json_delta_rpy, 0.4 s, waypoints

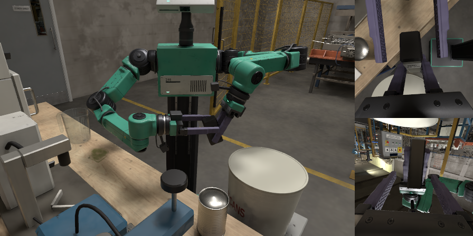R 422 55 243, -9 100 -4, -100 -9 0, 80. L 420 70 195, 4 -42 -91, -100 -9 0, 28. Camera 1076 -86 564, -91 4 -42, 5 100 0

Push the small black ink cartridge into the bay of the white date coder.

{"right": {"position": {"x": -1.7, "y": 1.3, "z": 0.2}}, "left": {"position": {"x": -0.9, "y": 0.6, "z": 0.3}, "grip": 0.00}}
